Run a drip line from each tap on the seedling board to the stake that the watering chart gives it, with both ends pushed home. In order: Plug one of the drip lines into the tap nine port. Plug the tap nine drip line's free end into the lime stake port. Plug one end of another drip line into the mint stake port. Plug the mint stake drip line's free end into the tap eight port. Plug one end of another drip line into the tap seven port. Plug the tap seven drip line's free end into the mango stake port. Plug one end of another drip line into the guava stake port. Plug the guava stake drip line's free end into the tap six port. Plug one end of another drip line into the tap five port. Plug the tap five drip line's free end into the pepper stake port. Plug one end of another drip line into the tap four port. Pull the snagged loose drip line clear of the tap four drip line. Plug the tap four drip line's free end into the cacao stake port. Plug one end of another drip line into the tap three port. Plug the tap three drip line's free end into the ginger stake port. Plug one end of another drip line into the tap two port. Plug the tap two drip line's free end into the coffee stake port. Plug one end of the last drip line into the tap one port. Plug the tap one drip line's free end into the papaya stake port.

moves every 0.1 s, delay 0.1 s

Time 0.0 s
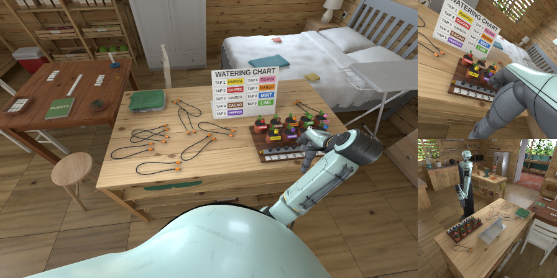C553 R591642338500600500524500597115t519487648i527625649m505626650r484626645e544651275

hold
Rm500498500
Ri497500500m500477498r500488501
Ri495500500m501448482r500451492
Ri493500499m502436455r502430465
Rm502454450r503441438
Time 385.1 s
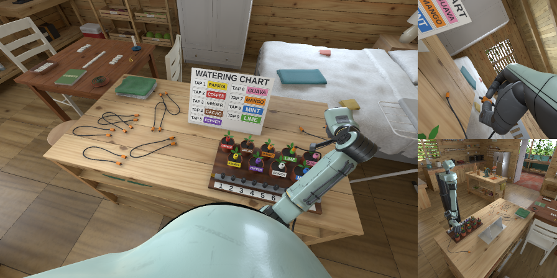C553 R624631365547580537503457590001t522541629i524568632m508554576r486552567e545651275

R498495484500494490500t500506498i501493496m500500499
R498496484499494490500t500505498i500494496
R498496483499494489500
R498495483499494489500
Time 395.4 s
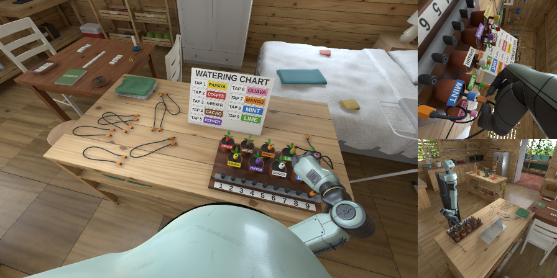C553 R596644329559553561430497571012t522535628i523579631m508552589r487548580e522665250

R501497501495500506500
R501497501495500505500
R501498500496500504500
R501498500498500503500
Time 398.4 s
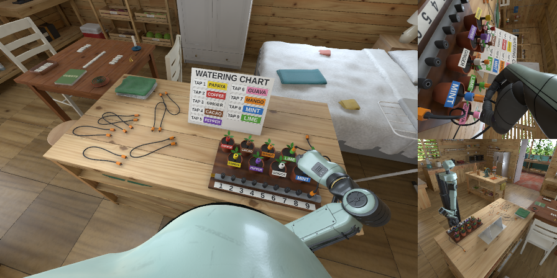C553 R597644330553564556430496571000t522543629i525564631m508553577r487550570e531662254

R499504498i501494497r500502499
Rt502507497r500501499
R500505499
R500506499
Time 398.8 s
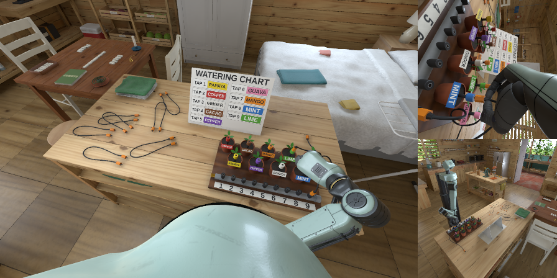C553 R596644329553564555430497571000t521543629i526564631m508554576r486552568e530662254

R500507499
R500507499
R501508499
R501508499
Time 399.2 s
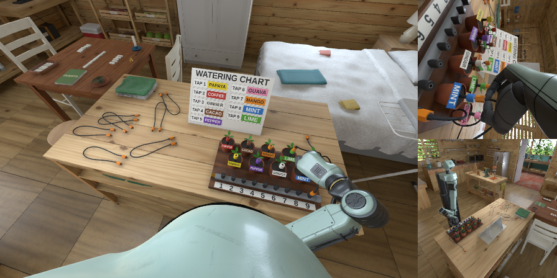C553 R596644329554564555430497571000t521543628i526564631m508554576r486552568e530662254

R501509499
R501510499
R501511499
hold
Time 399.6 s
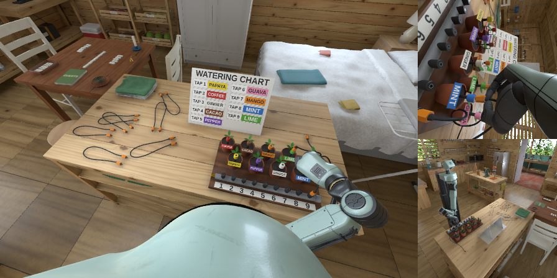C553 R596645329554564556430497571000t520543628i526564630m508554576r486552568e530662254

R501511499
hold
R501501501500500500500
hold
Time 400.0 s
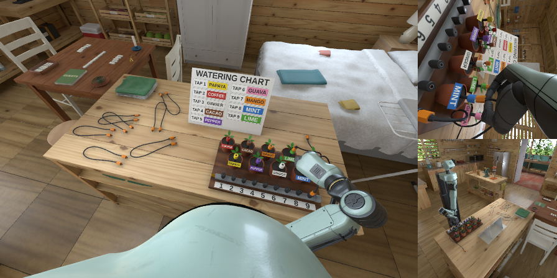C553 R596645329554564556430497571000t520544628i526564630m508554576r486552568e530663254

R501502500
hold
hold
hold
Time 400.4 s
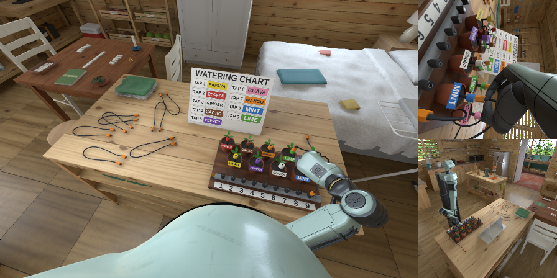C553 R596644330553564556430497571000t521543628i526564630m508554576r486552568e530662254

hold
R500501499t502504498i500498498m500499503r500499502
R500500499t501499499i499505499m500500507r500499506
Rt501496500i498510500m499499512r500496509
R500499500i498510501m500499509r500497508
Rt501496501i499506501m500500506r500499506
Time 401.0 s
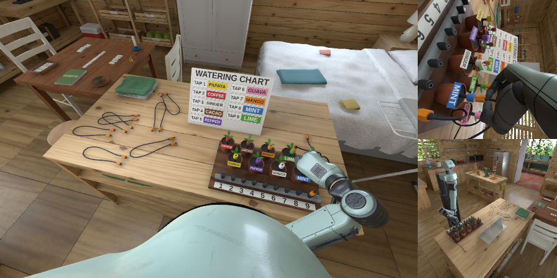C553 R596644329553564555430497571000t522542628i525569630m508553583r487549573e530662254

hold
Rt500499500
Rr500500501
Rt500501500i500499500
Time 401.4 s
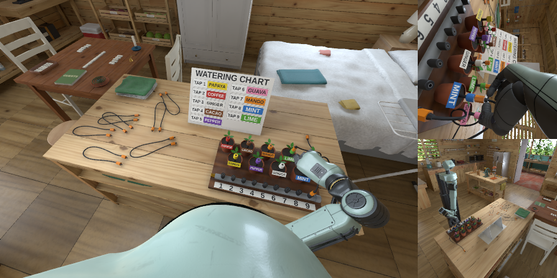C553 R596644329554564556430497571006t522538629i524574631m508553589r487548580e530662254

Rt500502500i500498500
R499499499t500505500i501495500
R499499498i501495500
R499499497i501495500
R498498498t500498500i500495500
R498498498i500495500
